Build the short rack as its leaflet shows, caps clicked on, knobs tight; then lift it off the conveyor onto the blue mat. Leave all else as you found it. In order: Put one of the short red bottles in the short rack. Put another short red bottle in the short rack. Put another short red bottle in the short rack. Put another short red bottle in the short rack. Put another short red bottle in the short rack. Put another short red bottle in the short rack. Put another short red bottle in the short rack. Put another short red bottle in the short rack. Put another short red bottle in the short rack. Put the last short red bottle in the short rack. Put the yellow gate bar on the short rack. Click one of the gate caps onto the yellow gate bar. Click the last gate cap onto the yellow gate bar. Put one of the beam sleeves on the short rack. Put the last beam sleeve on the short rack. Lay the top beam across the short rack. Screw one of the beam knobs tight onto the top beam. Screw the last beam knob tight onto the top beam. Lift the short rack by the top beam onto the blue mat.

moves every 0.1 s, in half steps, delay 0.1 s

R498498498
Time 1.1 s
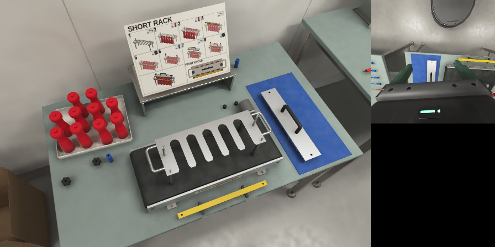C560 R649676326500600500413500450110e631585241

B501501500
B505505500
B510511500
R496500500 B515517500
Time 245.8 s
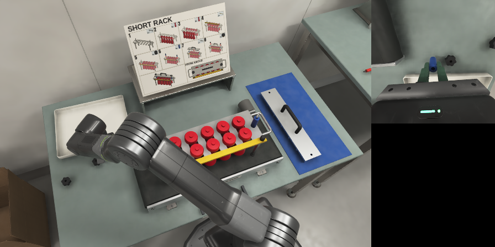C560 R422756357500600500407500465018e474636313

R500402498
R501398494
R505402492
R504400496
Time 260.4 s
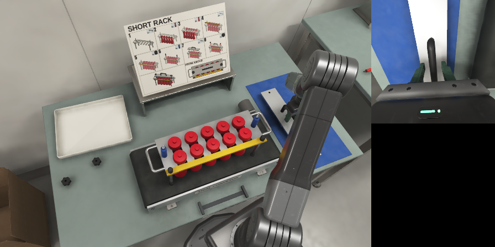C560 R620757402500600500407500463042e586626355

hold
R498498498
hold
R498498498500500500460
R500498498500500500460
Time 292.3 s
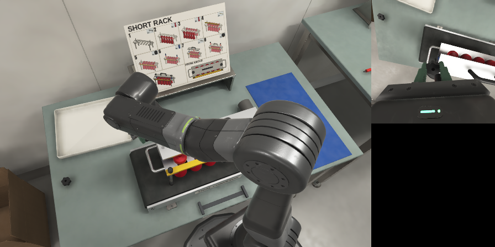C560 R474688342499600500577500564031e534586287

R539510494
R526518497
R516526498
R508530499
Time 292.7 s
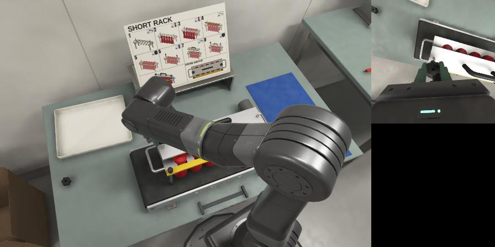C560 R483691341499600500576500565031e539584284

R504526500
R502520502
hold
hold
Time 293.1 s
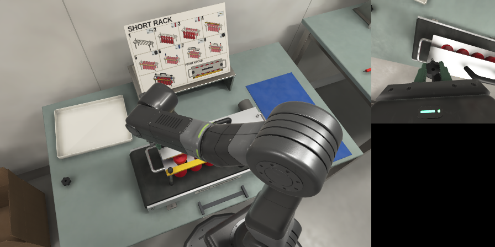C560 R484696341500600500576500565031e537585286

hold
R498502498
R494504499
R494504499
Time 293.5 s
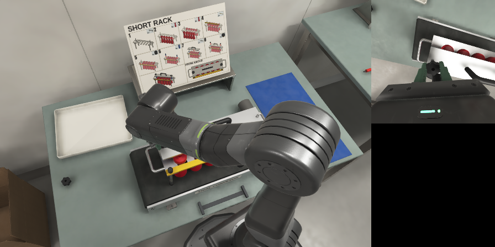C560 R483697341500600500576500565031e536585286

R498504500
hold
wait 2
R502500500
hold
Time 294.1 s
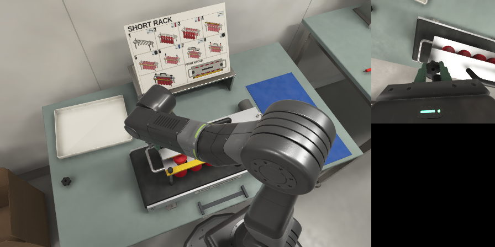C560 R482698341500600500576500565031e535585287

R502500498
R502502498
R502502498
R502504500
R502504500
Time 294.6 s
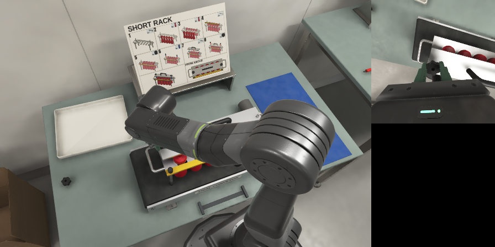C560 R483699341499600500576500565031e535586287

R502504498
R500502498
R500502498
hold
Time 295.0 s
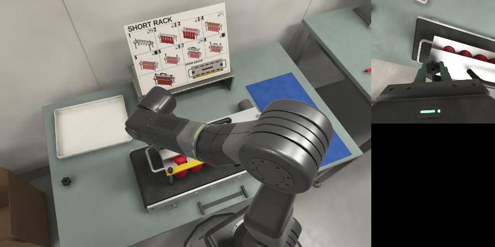C560 R483700341500600500576500565031e534586287

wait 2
R500500500
R500502500
R500504500
R500504500
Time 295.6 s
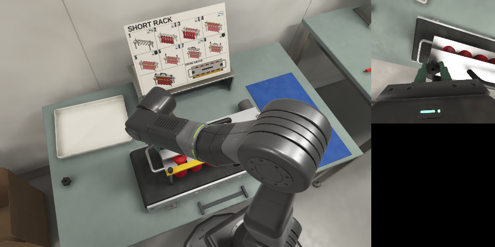C560 R483700341500600500576500565031e534586288

R500504500
R502504500
hold
R500500498
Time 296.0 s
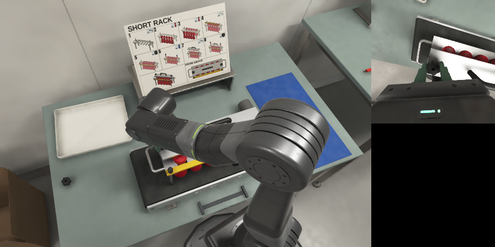C560 R483701341500600500576500565031e533586288

hold
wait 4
R500500500
hold
hold
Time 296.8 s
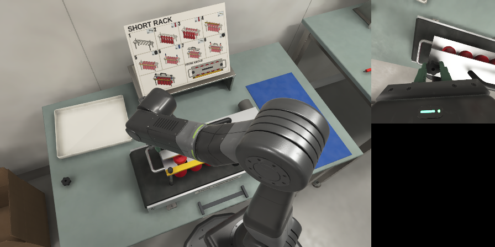C560 R483701341500600500576500565031e533586288

hold
R500498500500506500500
R500498500500516500500
R500498498500526500500
R500498498500534500500
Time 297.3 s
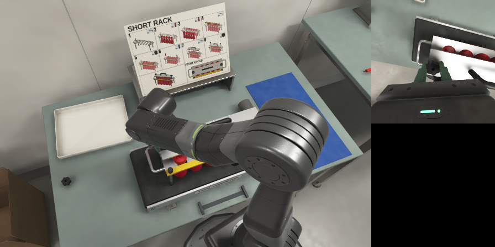C560 R483701341500600500579500561031e533586288

R502498498500536500500
R502498498500536500500
R502500498500538500500
R502500498500538500500
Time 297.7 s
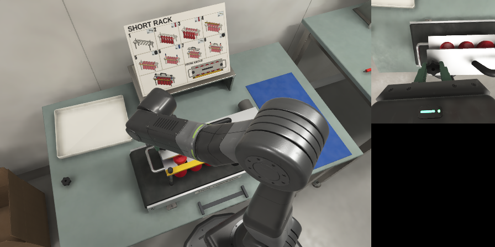C560 R483701341500600500592500538031e533586288

R502500498500536500500
R502500500500536500500
R502500498500536500500
R502500498500536500500
